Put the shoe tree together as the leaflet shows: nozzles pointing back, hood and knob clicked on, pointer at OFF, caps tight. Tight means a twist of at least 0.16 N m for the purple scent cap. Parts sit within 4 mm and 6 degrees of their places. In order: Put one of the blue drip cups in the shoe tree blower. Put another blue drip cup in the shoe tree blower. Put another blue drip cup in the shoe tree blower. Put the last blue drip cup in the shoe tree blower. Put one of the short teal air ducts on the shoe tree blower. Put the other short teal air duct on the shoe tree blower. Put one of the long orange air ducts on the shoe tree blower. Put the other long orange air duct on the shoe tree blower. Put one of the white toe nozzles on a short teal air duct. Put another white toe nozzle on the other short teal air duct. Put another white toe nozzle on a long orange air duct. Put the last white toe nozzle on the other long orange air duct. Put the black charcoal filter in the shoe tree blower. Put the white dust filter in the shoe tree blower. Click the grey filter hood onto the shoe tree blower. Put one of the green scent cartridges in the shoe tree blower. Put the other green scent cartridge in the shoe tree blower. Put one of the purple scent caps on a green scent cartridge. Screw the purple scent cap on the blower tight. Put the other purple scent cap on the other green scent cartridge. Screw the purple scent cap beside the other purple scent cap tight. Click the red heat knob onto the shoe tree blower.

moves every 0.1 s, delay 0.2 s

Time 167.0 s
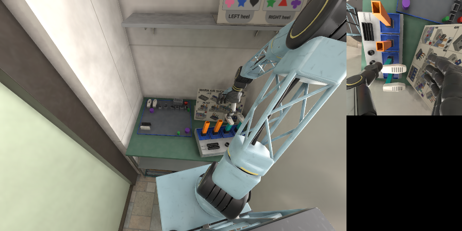C551 R590668404492600502490497599114t500430676i530568678m500568678r470569678e577520321

R437501528500502502500
R436504530500502502500
R436506532500502502500e485512527
R437506531500502502500
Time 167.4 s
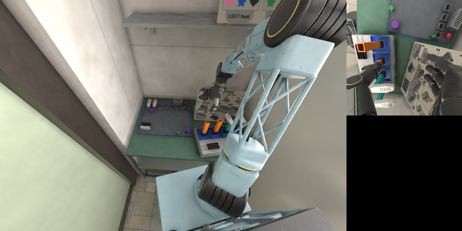C551 R564668416491600501493498600115t500430676i530568678m500568678r470569678e569522330

R439509530500502502500
R439513530501502503500
R440514531501502503500
R441514532501502502500
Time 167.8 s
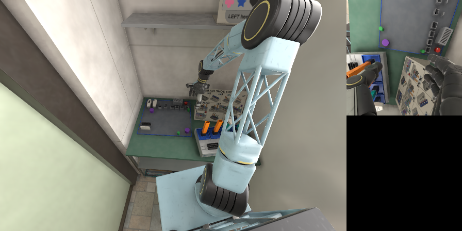C551 R542671427489599501495499600115t500430676i530568678m500568678r470569678e563527339

R440517532501502502500
R438521531501502502500
R439522529501502502500
R440522528501502502500
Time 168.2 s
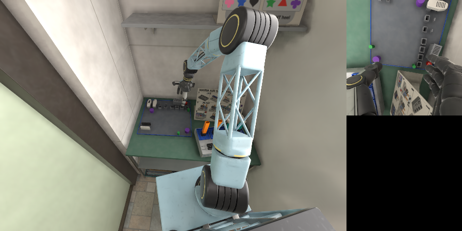C551 R515678441486599501498499600115t500430676i530568678m500568678r470569678e550539356

R441523528501502502500
R443525529501502502500
R444526529501502502500
R445526528501502502500
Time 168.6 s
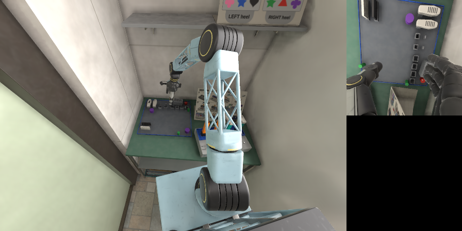C551 R490687453484599501501499600115t500430676i530568678m500568678r470569678e537552368

R444526527501502503500
R444527526501502503500
R444530527501502502500
R445532528
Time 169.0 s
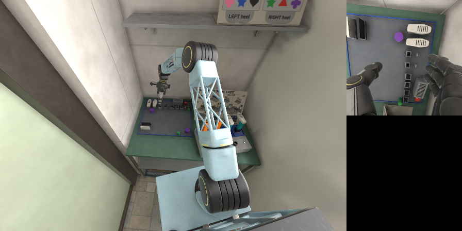C551 R468698464481598501504500600115t500430676i530568678m500568678r470569678e523570377

R450533526502501501500
R458532521
R474530513502501501500
R489527505
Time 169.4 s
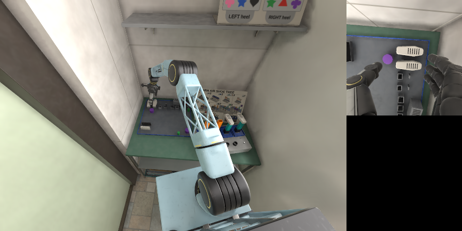C551 R446710474480598501506500600115t500430676i530568678m500568678r470569678e508593383

R500517502
R502506500501500501500
hold
hold
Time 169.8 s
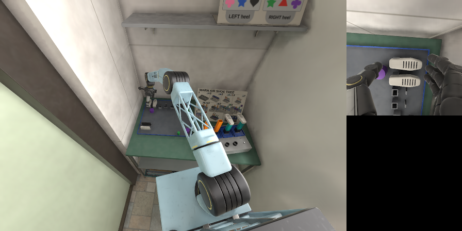C551 R441719476480598502506499600115t500430676i530568678m500568678r470569678e505600384

hold
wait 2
R500499501
hold
hold
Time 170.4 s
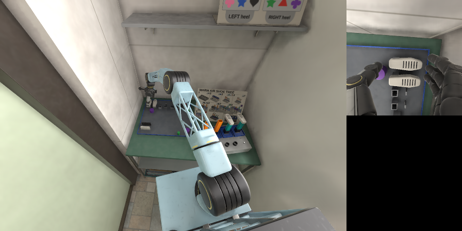C551 R441719476479598502506499600115t500430676i530568678m500568678r470569678e506600384

hold
R501505503
R501510506
R501514505
R499514503
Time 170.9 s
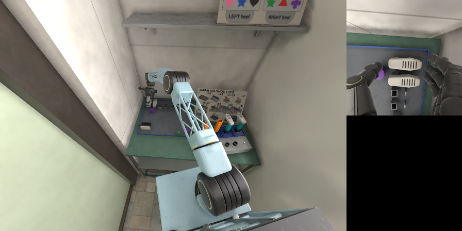C551 R441720477479598503506499600115t500430676i530568678m500568678r470569678e506602385

R499513500501500500500
R500512499
R500508499
Re504503502
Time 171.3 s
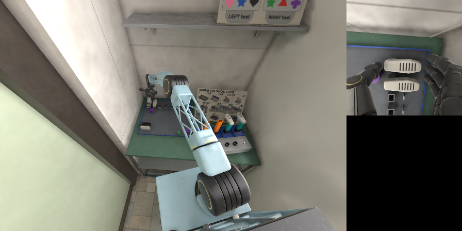C551 R441726478479598503506498600115t500430676i530568678m500568678r470569678e505607385

hold
hold
R501499500
Rt500507500m500489501
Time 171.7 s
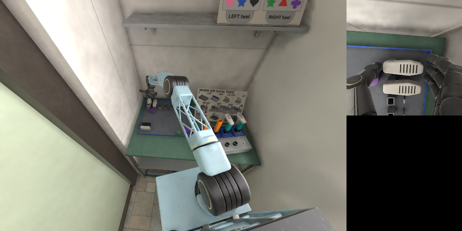C551 R441727478479598503506498600115t500430676i530568678m500568678r470569678e506607386

hold
Rm500491500
hold
Rt500507499m500495499
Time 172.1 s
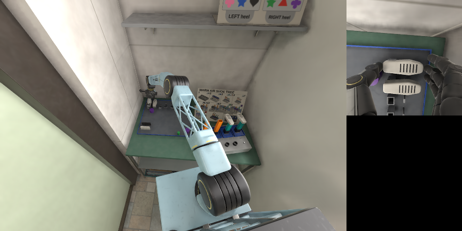C551 R441727478479598503506498600101t500435676i530568678m500559678r470569678e506607386

Rm500493499
Rt500508499m500491500
Rt500510499m500489500
Rt500512500m500488501
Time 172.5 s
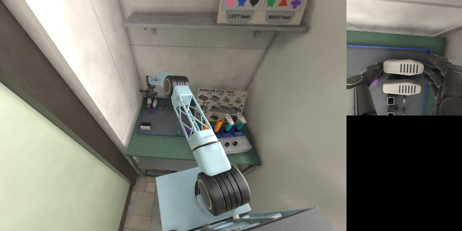C551 R441727478479598503506498600099t500437675i530568678m500559677r470569678e506607386

Rt500514500
hold
hold
R500489501
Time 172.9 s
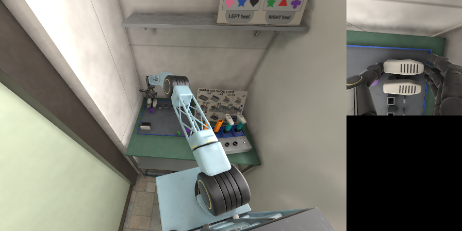C551 R441727478479598503506498600098t500438675i530568678m500559678r470569678e506607386

R502476501
R509462496
R520458489500499500500t500498501m500495499
R533463479t500497502m500493499
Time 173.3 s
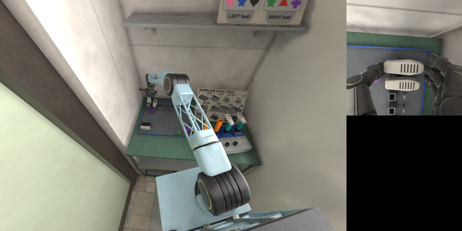C551 R442719477479598503506498600098t500439675i530568678m500560678r470569678e508600385

R543473471m500491499
R551479469499498500500t500502502m500490500
R554480469t500507500m500490500
R556478469499497500500t500511499m500491501
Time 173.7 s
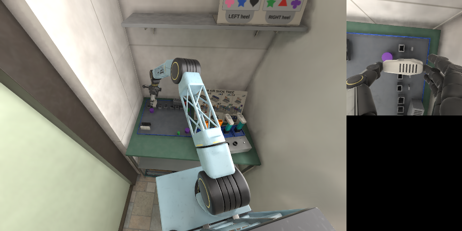C551 R458707468479598504505497600099t500433677i530568678m500556677r470569678e520577380

R557477468
R556477468499498500500t500503499m500500501
R555479468498498500500t500503499m500498500
R554479467498497500500t500505499m500496499
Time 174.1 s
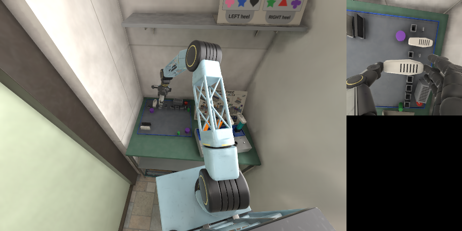C551 R480698455478598504502497600099t500437676i530568678m500559678r470569678e536558372

R555479465498497499500t500507499m500494499
R556478465499497499500t500509500m500492499
R556479467t500510501m500488500
R556479469499498500500
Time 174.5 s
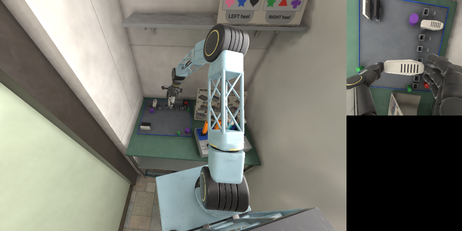C551 R502690441479598503498497600099t500438675i530568678m500560677r470569678e550544361

R554479469498498500500
R554478468498497500500e534478468
R556478468t500497501m500493501
R558478467499498500500m500490501
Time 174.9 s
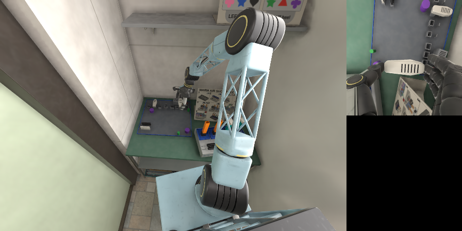C551 R524681429479598502495497600098t500439676i530568678m500560677r470569678e564533348

R557479465499498500500m500489501
R556481465499497500500t500502500m500489501
R556482467499497500500t500507499m500490500
R555481467t500509499
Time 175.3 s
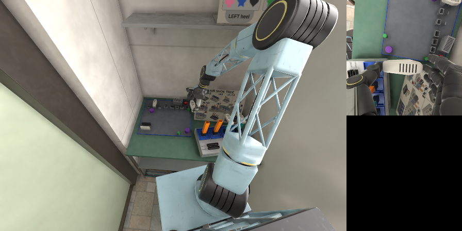C551 R547673415479598501492497600099t500433676i530568678m500556679r470569678e574524332

R553480465498498500500
R552479465499498500500
R553480466499498500500t500503501m500500499
R550488469t500506502m500501499
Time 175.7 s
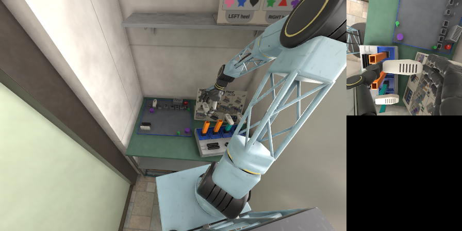C551 R566666403479598500489497599098t500435675i530568678m500556679r470569678e578519320

R543499473t500509502
R528512484t500511501m500497499
R513520495t500511500m500492500
R502517500t500509499m500487500
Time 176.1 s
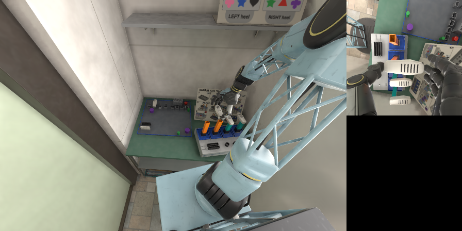C551 R585663390478598500488497599099t500439677i530568678m500561677r470569678e582516309

R499508501
hold
hold
hold
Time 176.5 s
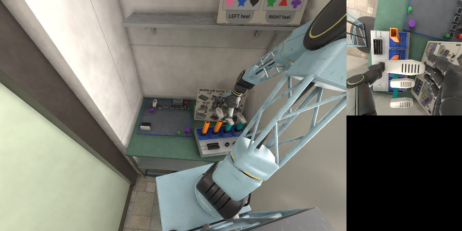C551 R586668390479598500488498599098t500440676i530568678m500562677r470569678e584518311

R502502499
R503503497
hold
R501501498
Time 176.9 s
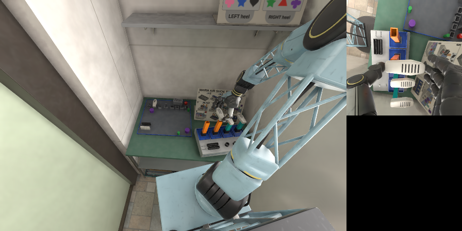C551 R587668390479598499488498599098t500440676i530568678m500562677r470569678e584518311

hold
hold
hold
hold
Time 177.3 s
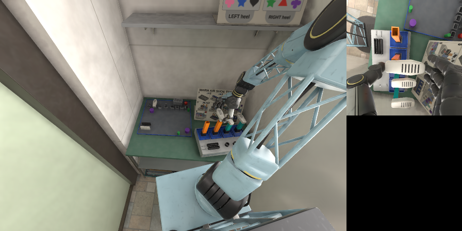C551 R587669389479598499488498599098t500440676i530568678m500562677r470569678e585518311

R499500500
R499501499
R499503499
R500504499
R500505500
R500506500
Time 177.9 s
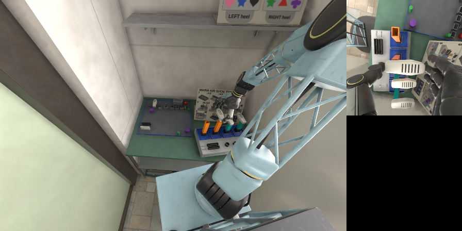C551 R587669389479598499488498599098t500440676i530568678m500562677r470569678e585518312

R500500500t500494500m500491501
R500497500t500493500m500490502
Rt500493500m500489501
Rt500499500m500489501
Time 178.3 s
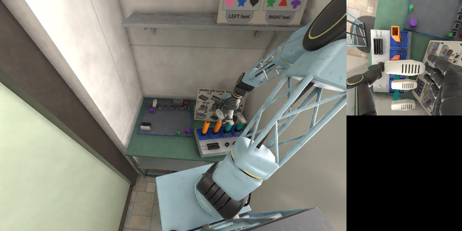C551 R587670389479598499488498599099t500437676i530568678m500560678r470569678e585518311

Rt500506500m500491500
Rt500511500m500494500
R500499500
Rt500506501m500503499
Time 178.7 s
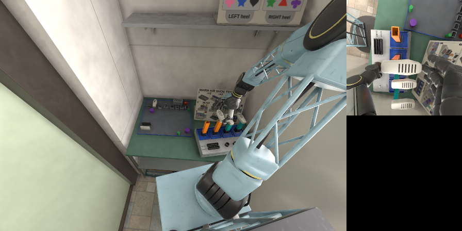C551 R587670389479598499488498599099t500432675i530568678m500554679r470569678e585518312

R500498500t500509501
R500498502501499500500t500511501m500501498
R501497504502499501500t500513500m500497498
R501498505503500501500m500492499
